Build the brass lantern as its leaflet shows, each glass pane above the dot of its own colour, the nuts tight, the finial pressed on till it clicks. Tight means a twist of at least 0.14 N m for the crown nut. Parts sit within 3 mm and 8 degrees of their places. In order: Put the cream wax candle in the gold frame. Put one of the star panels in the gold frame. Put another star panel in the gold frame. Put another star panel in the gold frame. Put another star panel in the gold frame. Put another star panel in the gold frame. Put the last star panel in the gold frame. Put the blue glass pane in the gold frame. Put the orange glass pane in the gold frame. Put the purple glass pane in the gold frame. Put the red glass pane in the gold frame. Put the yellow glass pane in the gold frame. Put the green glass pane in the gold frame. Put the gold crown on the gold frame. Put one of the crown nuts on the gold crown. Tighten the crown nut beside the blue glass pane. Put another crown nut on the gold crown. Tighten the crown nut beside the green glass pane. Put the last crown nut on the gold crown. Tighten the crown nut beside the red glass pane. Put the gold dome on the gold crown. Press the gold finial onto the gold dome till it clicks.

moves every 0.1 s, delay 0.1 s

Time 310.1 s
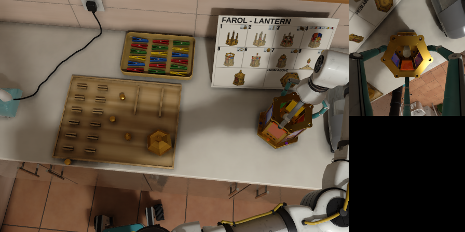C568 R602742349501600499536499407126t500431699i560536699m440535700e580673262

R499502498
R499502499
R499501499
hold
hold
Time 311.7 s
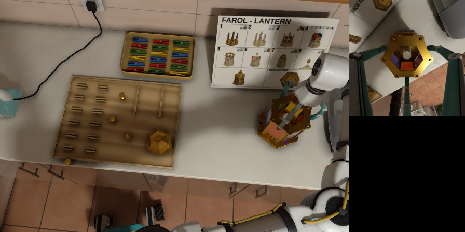C568 R602746349501600499536498407126t500431699i560535699m440535700e580674262

R499501498
R499501498
hold
R498500499
hold
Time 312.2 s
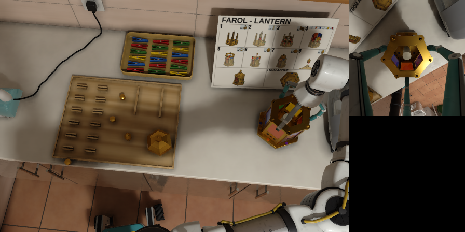C568 R602747349501600499536499407126t500431699i560535699m440535700e580674262

hold
R499498498
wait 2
Rt500511501i486491501m513493501
Rt500501500i500501500m499500500
Rt500499500i501501500
Rt500498500i501500500m499500500
Rt500496500i502501500m498501500
Rt500496500i503501500m497502500
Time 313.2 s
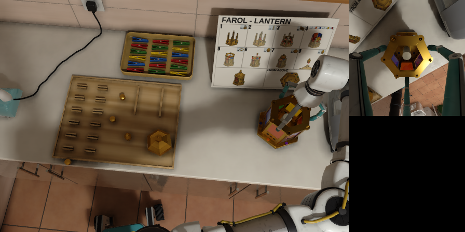C568 R602747348502600499536499407131t500428699i562537699m438536700e580674262

Ri502501500
Rm499500500
Rt500495500i505502500m495502499
Rt500494500i506503500m494503499
hold
hold
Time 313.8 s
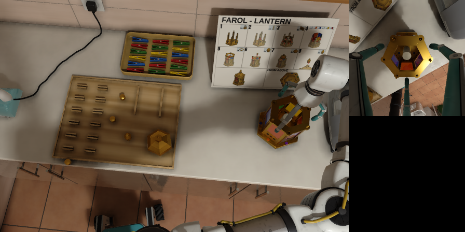C568 R602747349501600499536499407149t500419699i570541700m430540699e580674262

Rt500498500i501501500m499501500
R498498499t500499500
R498495499
R498491498
R499485498
R499478498
R499474499
R499473499
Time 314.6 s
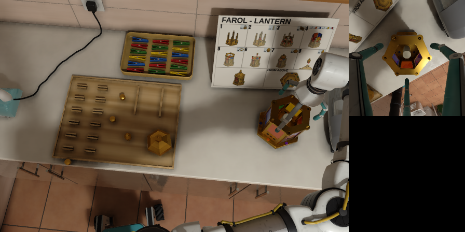C568 R602744348501600499536499407149t500419699i570541700m430541699e580673262

R499476499
R499480499
R499487499
R498492499
hold
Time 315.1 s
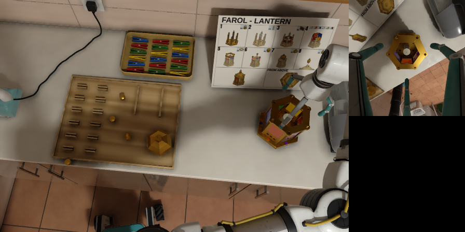C568 R603735349501600499536499407149t500419699i570541700m430541699e580673262

hold
hold
R493498500t500502500i498499500m502499500
R485497501500498500500t500505501i494496501m507496501
R473496504500497500500t500502500i499499500m502498500
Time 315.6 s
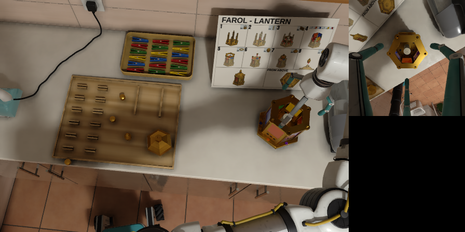C568 R601734349501600499536499407144t500421700i568539700m432539699e580673263

R463496506501495500500t500506500i496497500m505497500
R452495509501494500500t500510500i492496500m508495500
R444493511501493500500t500511500i490495500m510494500
R438492512501492500500t500511500i490495500m511494500e496502514
R435493513500492500500t500511500i491494500m510494500e495503517
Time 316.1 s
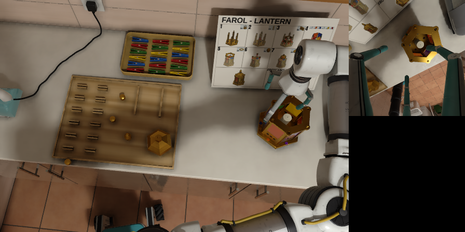C568 R584733352502600500543499410121t500433700i558534700m443533700e580673264

R434497513500492501500t500511500i491494500m511494500e494504520
R433503513500492501500t500511500i490494500m510494500e493507524
R434508514500492501500t500510500i490495500m504498500e492508525
R435511514500492501500t500505500i495497500m504498500
R436511514500492500500t500505500i496497500m504498500
